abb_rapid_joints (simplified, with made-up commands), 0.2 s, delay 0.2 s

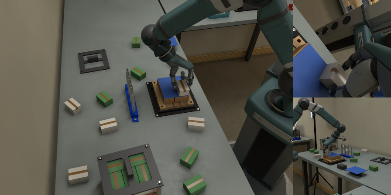R joints 61 30 101 91 149, 244 -317 80, 20 28 -94, -81 59 1, 22, tips 15 21 124, 15 71 126, 7 45 63. Torso joints 524. Base. Camera 827 124 769, -46 -51 -72, -74 67 -1
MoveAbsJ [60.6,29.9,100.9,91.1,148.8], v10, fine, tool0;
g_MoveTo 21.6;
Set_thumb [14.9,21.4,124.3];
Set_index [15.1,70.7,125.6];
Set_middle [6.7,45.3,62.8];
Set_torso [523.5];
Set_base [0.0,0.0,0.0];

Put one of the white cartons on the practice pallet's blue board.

MoveAbsJ [60.7,29.9,100.9,91.1,148.8], v10, fine, tool0;
g_MoveTo 30.6;
Set_thumb [14.7,15.4,124.5];
Set_index [14.8,76.7,125.9];
Set_middle [6.7,45.4,62.8];
